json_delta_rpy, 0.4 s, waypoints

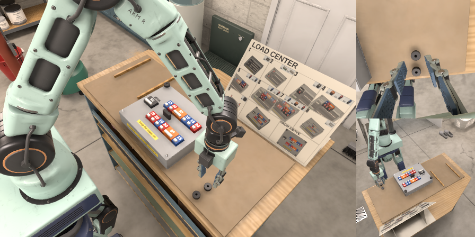R 383 -223 94, -1 0 -100, 13 -99 -1, 42. Base. Camera 80 -432 774, 43 50 -75, 75 -66 -1

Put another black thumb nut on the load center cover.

{"arm": {"position": {"x": 0.0, "y": 0.0, "z": -57.4}, "rotation": {"roll": -0.1, "pitch": -0.3, "yaw": 0.0}, "grip": 0.25}}
